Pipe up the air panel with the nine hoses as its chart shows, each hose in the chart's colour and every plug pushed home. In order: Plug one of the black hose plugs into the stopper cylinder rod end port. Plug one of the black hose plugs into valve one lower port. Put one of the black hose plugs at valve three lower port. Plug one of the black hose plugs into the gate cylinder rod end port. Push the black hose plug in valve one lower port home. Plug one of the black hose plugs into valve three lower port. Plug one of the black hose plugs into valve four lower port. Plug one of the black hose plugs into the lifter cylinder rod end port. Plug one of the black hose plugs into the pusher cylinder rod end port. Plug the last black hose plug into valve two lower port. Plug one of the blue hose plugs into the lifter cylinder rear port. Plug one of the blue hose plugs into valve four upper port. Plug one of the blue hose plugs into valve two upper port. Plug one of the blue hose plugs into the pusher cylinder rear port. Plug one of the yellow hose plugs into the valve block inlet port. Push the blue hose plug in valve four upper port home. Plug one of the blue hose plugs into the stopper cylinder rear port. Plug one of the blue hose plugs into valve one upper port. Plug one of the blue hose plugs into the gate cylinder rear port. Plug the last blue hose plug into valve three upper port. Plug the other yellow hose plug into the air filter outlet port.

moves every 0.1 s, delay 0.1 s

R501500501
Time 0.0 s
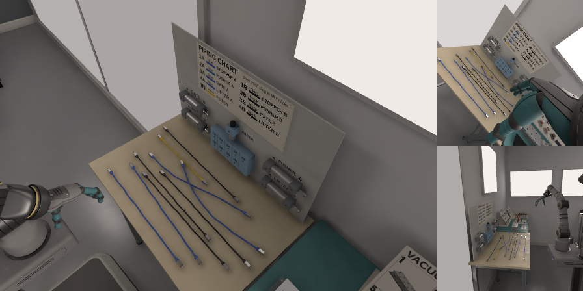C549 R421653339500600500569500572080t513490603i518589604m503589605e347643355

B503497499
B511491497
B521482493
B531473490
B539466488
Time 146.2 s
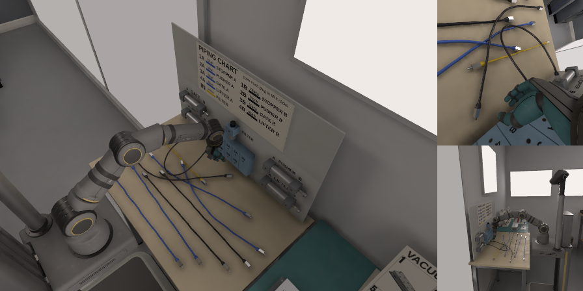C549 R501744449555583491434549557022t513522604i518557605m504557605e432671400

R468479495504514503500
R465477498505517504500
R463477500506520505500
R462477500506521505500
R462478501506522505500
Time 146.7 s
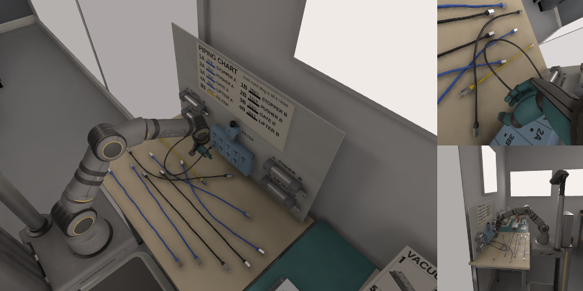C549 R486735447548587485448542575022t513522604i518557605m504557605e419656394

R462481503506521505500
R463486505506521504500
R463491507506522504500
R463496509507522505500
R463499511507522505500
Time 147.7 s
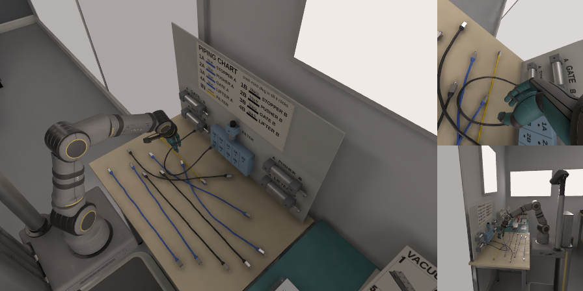C549 R457730453526594479496523597022t513522604i518557605m504557605e402646385

R464501512507521505500
R463500512506522505500
R463500512507522505500
R462501513507523505500
R462501512507522505500
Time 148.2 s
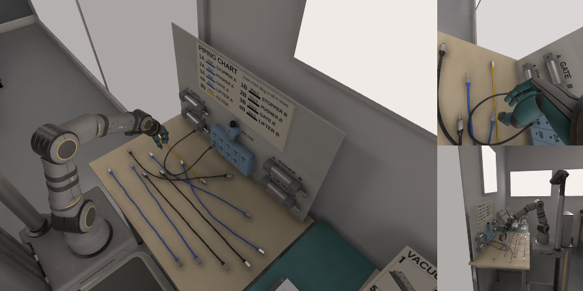C549 R440730458513597482527514595022t513522604i518557605m504557605e395644381

R462501512507522504500
R463501511507522504500
R464501511507522504500
R465504511507521504500
R467508510506520504500
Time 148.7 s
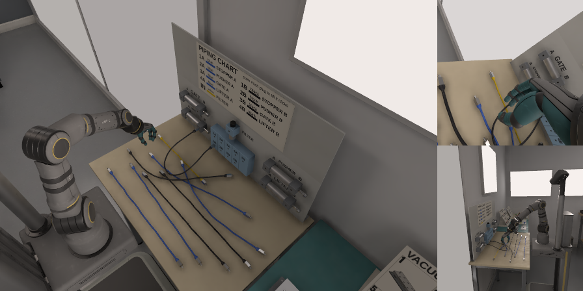C549 R424731463503599488553508584022t513522604i518557605m504557605e391643380

R469515509505518504500e484503512
R471522508505516504500
R473528507504513503500
R474532506504512502500
R477531505503510502500
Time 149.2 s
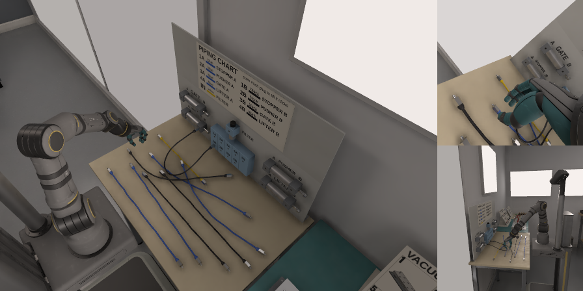C549 R412740466497600494570506571022t513522604i518557605m504557605e384646386

R480528504503509502500
R485521503
R490515502502504501500
R495508501
hold
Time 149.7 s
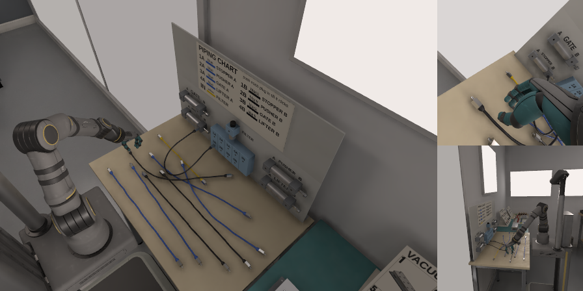C549 R406748468495600497576505565022t513522604i518557605m504557605e378649391

hold
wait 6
R500502501500501500500t500502500i500498500m499499500
R498504504t500506499i500496499m500498499
R493509508500502500500t500501500i500499500m500499500
R489512511t500498500i500501500
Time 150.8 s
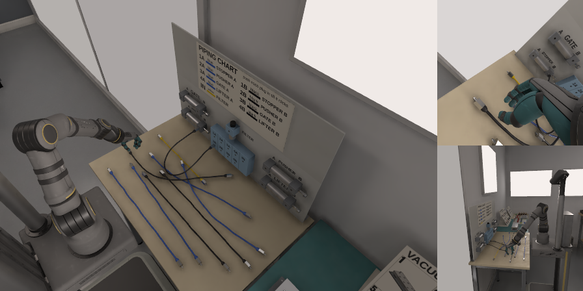C549 R405750469495600498577505564017t513526604i518554605m504556605e376650393

R487515513500502500500t500497501
R486516514500502500500
R489515512
R492514508
R495513504500501501500
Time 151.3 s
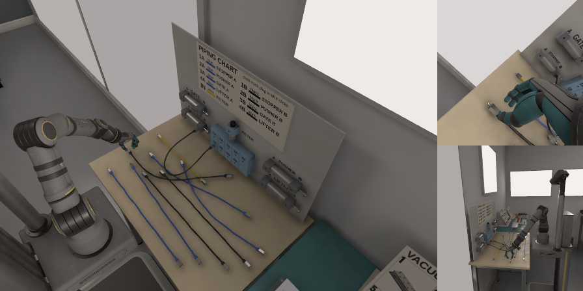C549 R400755474495600498578505562021t513523605i518556605m504556605e372654398

R498512502
R500511501
R501510500
R501508500
R501506500
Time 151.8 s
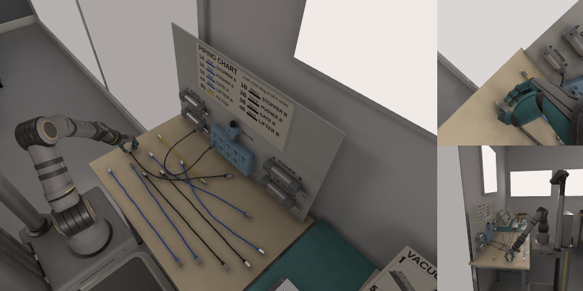C549 R399760475494600498578506562021t513523605i518556605m504556605e370657402

hold
hold
hold
Rt500504500i500498500m500498500
Rt500506500i500496500m500496500
Rm500496500
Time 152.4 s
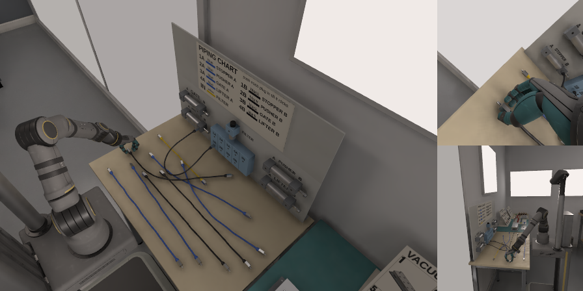C549 R399761475494600498579506562019t513524605i518555605m504555605e370658403

R501501499500500500500t500505500i500496500m500496500
Rt500500499i500495500m500495500
Rt500504499i500498500m500499500
R500501499t501510497i499496498m500499499
Rt501516495i499494497m500498498
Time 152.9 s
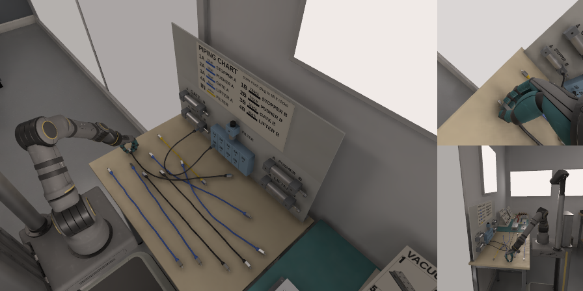C549 R399761475495600498579505562013t513526605i518552606m504551605e369658403

Ri499492497m500497498
Rm500496499
Rm500496499
hold
hold
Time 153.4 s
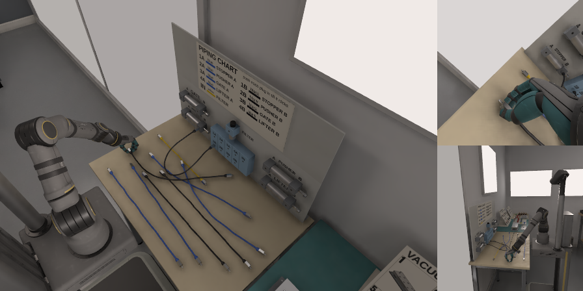C549 R399761475495600498579505562010t513529604i517552605m504552605e369658403

R501500499
R501499499
R501497499
R501496499
R501494499
R501494500
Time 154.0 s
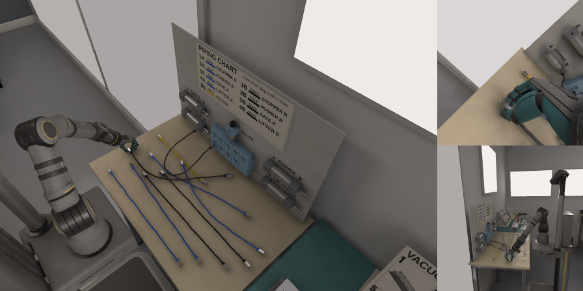C549 R399761475495600498579506562010t512529604i517552605m504552605e370658402

R501494500
R500493501
R499492502t501511496m500495498
R496491504
R493490507
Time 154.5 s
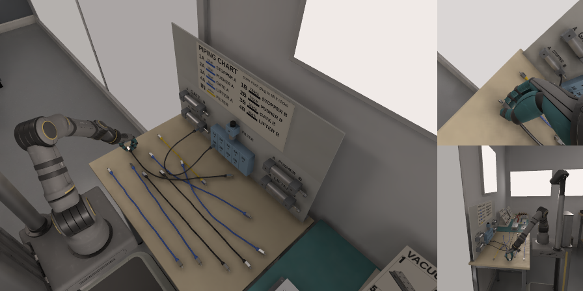C549 R398758475495600498579506562009t513530604i517552605m504552605e370657401

R491489510
R488489513
R486489515
R485489516
R484490517
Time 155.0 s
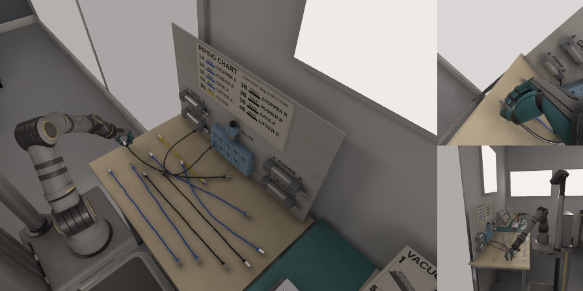C549 R393754480495600498579506562009t512530604i517552605m503552605e370657401

R484490517
R484490517
R487492514
R491494510
hold
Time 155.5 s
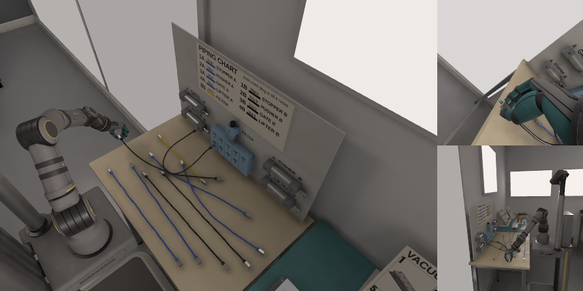C549 R387750486495600498579506561009t512530604i517552605m503552605e370659403

hold
hold
hold
R501495497501501500500t501512496i500492497m500495497
R501490494501502501500t501513495i500491497m500494497
R502481490501504502500
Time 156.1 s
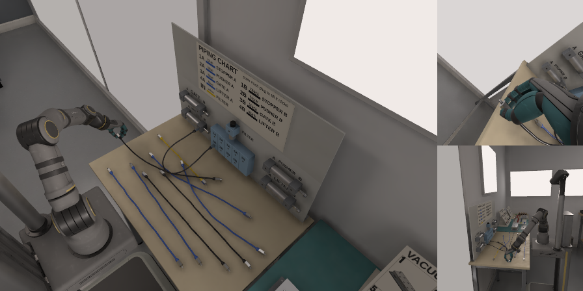C549 R386750487495600498579505561009t512530604i517551605m503552605e369659403

R503473485502506503500t501514495
R504464480502508503500
R505458477502509504500
R508457477503511505500
R513459479503513506500
